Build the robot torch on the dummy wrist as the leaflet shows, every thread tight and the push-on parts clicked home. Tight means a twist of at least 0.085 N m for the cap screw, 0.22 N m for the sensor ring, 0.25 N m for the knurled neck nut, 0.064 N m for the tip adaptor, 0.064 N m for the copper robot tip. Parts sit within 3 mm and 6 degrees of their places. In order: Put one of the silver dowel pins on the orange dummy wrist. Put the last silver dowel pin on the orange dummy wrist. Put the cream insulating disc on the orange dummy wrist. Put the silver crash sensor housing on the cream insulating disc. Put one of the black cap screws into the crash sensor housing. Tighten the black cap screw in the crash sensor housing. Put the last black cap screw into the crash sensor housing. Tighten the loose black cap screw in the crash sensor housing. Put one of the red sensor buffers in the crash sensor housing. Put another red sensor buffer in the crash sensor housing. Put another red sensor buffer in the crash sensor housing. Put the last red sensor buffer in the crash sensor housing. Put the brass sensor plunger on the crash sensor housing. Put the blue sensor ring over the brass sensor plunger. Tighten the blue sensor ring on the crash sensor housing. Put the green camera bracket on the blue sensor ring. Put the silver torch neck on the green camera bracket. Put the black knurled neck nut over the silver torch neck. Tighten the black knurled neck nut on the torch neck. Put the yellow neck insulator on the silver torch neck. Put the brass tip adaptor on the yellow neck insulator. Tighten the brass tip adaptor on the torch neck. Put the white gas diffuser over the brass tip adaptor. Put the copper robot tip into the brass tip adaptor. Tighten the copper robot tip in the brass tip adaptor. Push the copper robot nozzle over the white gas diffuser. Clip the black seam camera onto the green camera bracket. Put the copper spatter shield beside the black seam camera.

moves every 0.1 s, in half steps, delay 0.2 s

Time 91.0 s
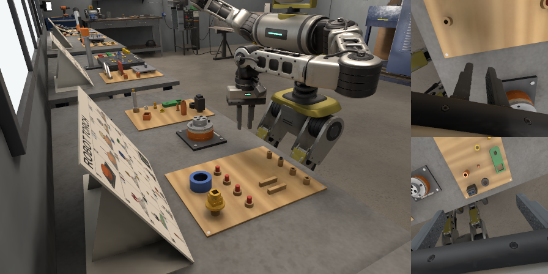C527 R473531550500600500471500596110e497504611 L533596444499600500400499493022e592542397

L573518426500494500500
L561520440
L535528465
L514532487
L502522496
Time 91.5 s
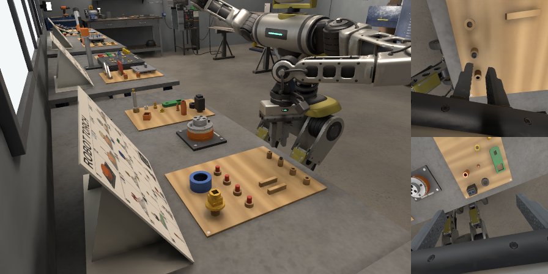C527 R473530550500600500471500596110e497504611 L553601425499600500401499489022e619537398

L498506499498498499500
hold
L499500502500500500500
L500502500
L500510500
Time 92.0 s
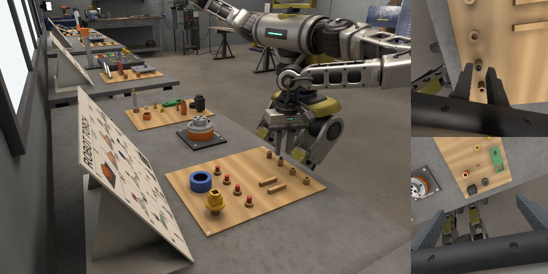C527 R473531550500600500471500596110e497504611 L553605425500600499401500489022e619538398

L501520498
L501524498
L500522500
L500512500
hold
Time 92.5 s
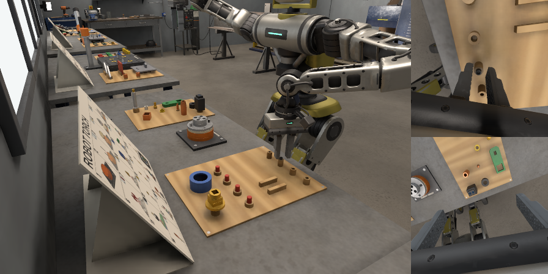C527 R473530550500600500471500596110e497504611 L553609425500600500401500489022e618539398

hold
L500500500500500500478
hold
hold
hold
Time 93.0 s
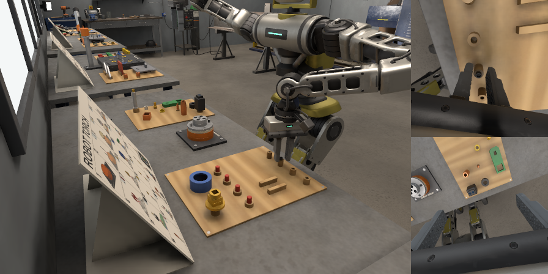C527 R473530550500600500471500596110e497504611 L553610425500600500401500489008e618539398

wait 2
L500480500
L500458500
L500434500
L494422506500498500500
L467438527500486500500
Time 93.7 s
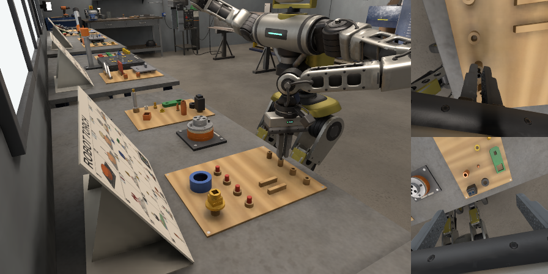C527 R473531550500600500471500596110e497504611 L553604425500600500401500489008e620537398

L437462552501474498500e407504483
L419484567501468498500e376510489
L415494572500466500500
L413498575500464500500
L411498574502462501500
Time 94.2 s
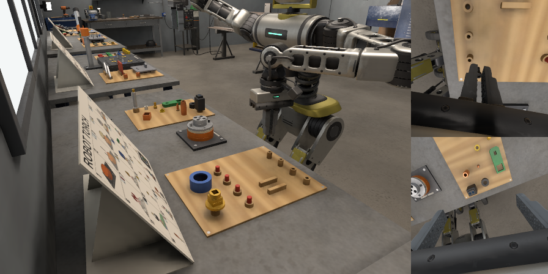C527 R473531550500600500471500596110e497504611 L539592436501600500405500470008e595539396

L413500575502462501500
L413500575501464503500
L413498575499464502500
L415500572500464500500e405500560
L424504563502466501500e422498558
